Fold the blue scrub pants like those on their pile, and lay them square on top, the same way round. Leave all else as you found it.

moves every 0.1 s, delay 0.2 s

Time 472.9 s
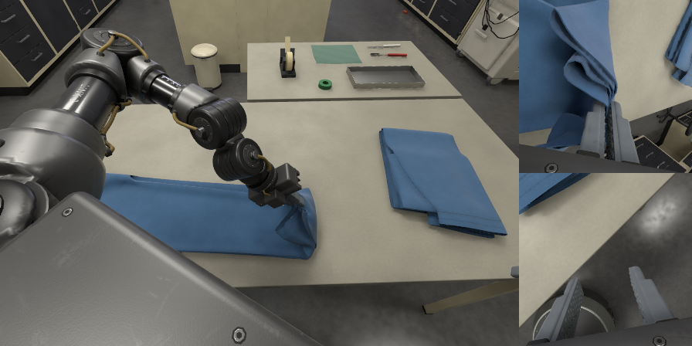C552 R633624281513597522587499450050e651535217 L525628326564577502577436501005e431558362 E530552

hold
hold
hold
hold
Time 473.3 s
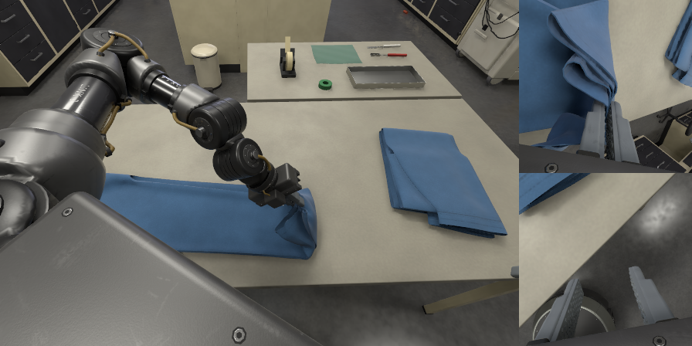C552 R633624281513597522587499450050e651535217 L525628326564577502577436501005e431558362 E530552

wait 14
L493497500500500499500
L485494501500500497500
L477491501500500496500
L474491501500500496500
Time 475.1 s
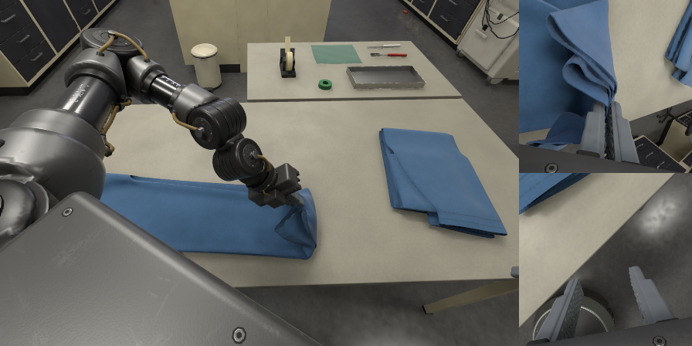C552 R633624281513597522587499450050e651535217 L523627326564576502576435501005e426558361 E530552

L471492502500500496500e454498485
L471494502499500496500e452499481
L476496502500500497500e460503482
L484498500500501498500e473502488
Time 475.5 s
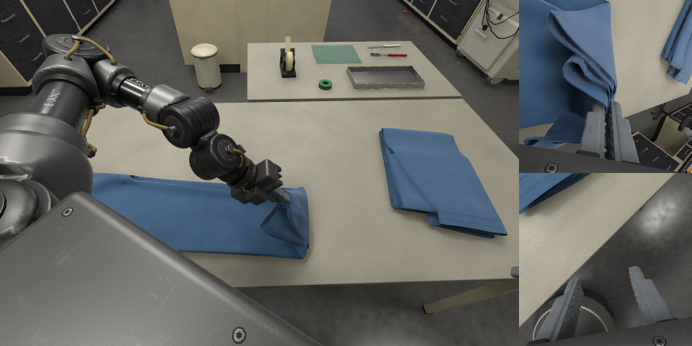C552 R633624281513597522587499450050e651535217 L513624327568573502573431501005e409558356 E530552

L489499499500501498500e487484495
L490499500499501498500e495466500
L490499500499501498500e506454503
L485499503500500498500e502460499
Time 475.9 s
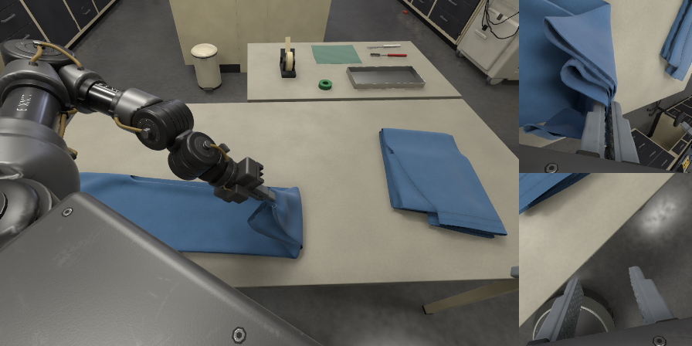C552 R633624281513597522587499450050e651535217 L506624327571571501571429501005e402553353 E530552

L474499506500499497500e475483484
L465501505500499496500e448508468
L462501502500500496500
L463504500500500497500
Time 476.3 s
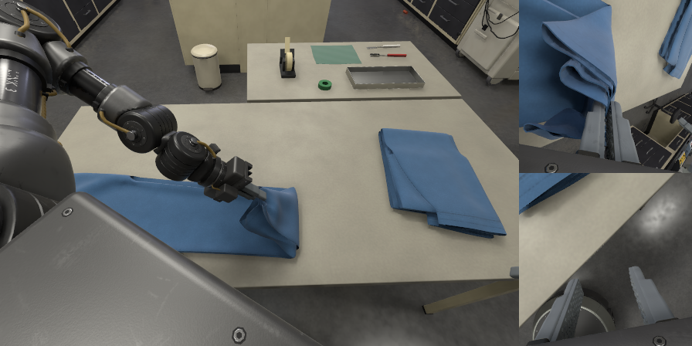C552 R633625281513597522587500450050e650535217 L498623329573568501568427502005e392544347 E530552

L465508500500500497500
L468512501500500498500
L469514502500500498500
L470515502500500498500
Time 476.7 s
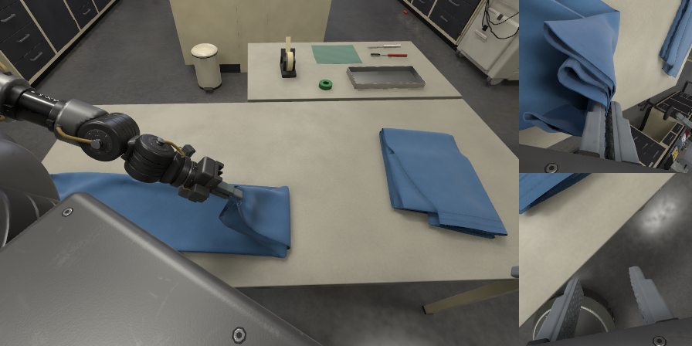C552 R633624281513597522587499450050e651535217 L484625329576565501565424501005e373552329 E530552

L472517502500500498500e480509471
L476516501e487502481
L480515501500500499500e491498488
L484512501e493498491
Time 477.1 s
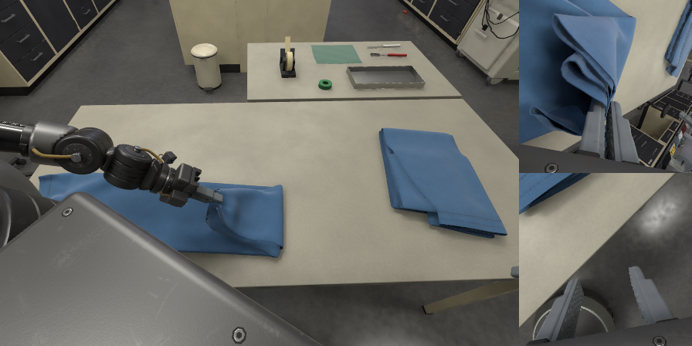C552 R633625281513597522587499450050e652535217 L473632330578562501562422501005e365557317 E530552

L491507501
hold
L500500501
hold
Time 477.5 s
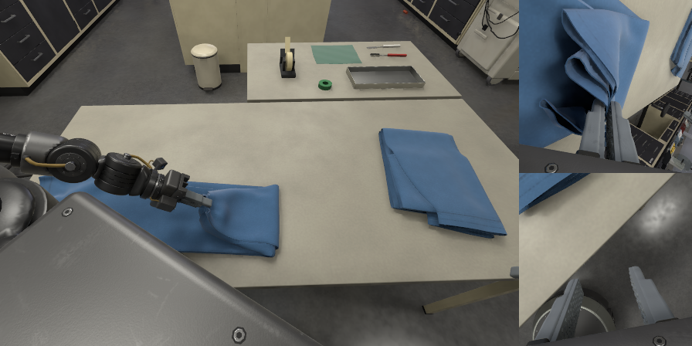C552 R633624281513597522587499450050e651535217 L467636330579562501562421501005e363556315 E530552

hold
hold
L500499500500500499500
hold
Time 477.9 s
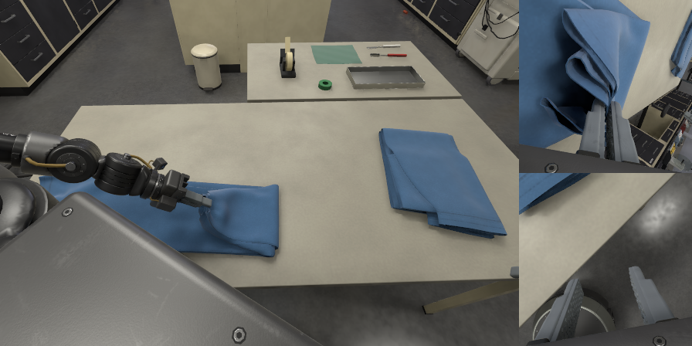C552 R633624281513597522587499450050e651535217 L467636330578562501562422501005e363556315 E530552

L499500502500499500500
L500501509501498501500
L500501515502498501500
L500501517502498501500
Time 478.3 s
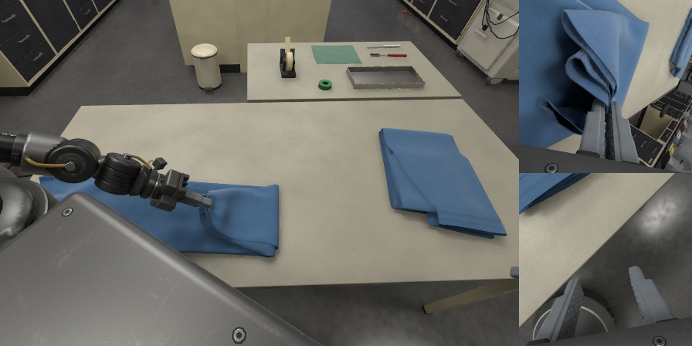C552 R633624281513597522587499450050e651535217 L467636332578562502562422502005e363556315 E530552

L500502515502497501500
L500503513502497501500
L499504510503497501500
L499504507502497501500
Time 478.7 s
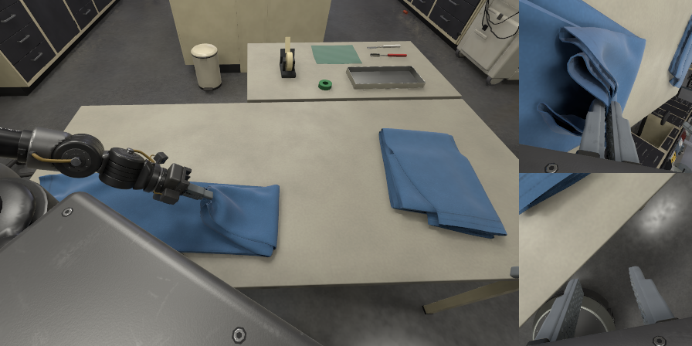C552 R633624281513597522587499450050e651535217 L467637338577563507563422502005e364556317 E530552

L499505504502498501500
L499508501500500502500
L498512500
L497515500499501502500
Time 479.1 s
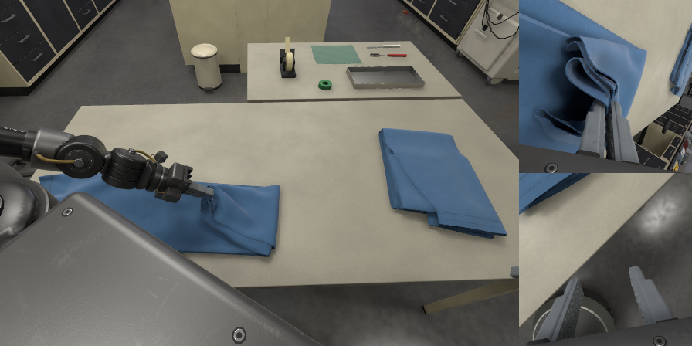C552 R633624281513597522587499450050e651535217 L467639340576564510565424501005e365556319 E530552

L496516500499501502500
L495515499499501503500
L496512499499501502500
L497509498499501502500
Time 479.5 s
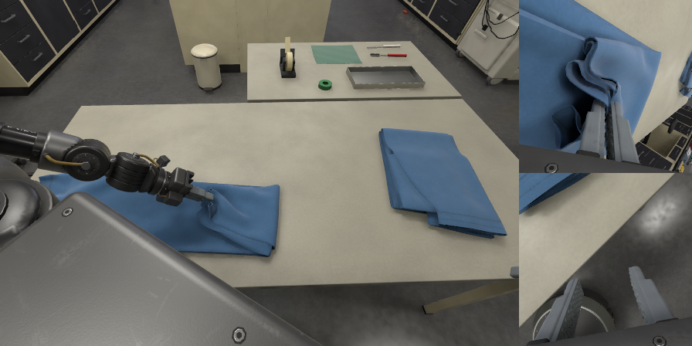C552 R633624281513597522587499450050e651535217 L465645340574567508567426502005e368557322 E530552

L498507496499501502500
L498506494499501502500
L498504491498502501500
L498504488498502501500
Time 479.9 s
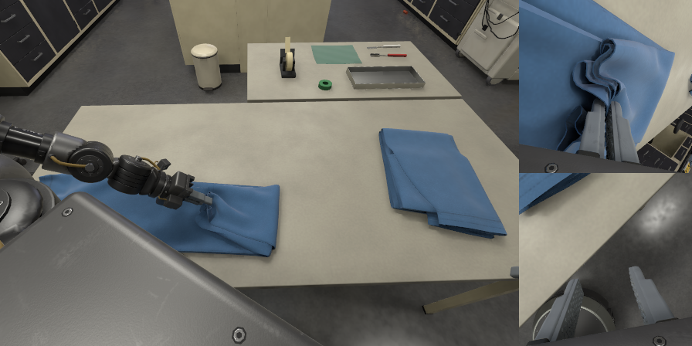C552 R633624281513597522587499450050e651535217 L464648338572569506569428502005e369558323 E530552

L499503486
L500502484499501501500
L500501485499501501500
L500500491499501501500
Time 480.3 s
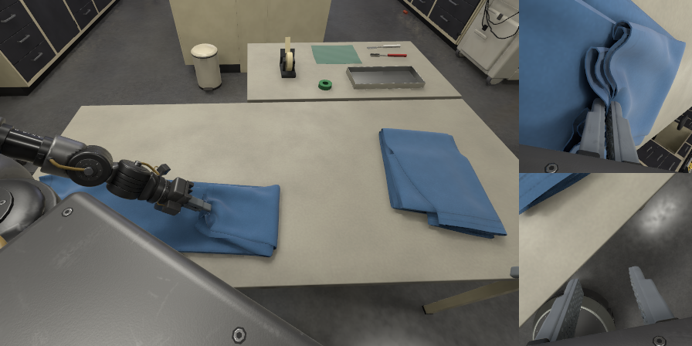C552 R633624281513597522587499450050e651535217 L464650333572570503570428502005e368558323 E530552

hold
L500500500
hold
hold
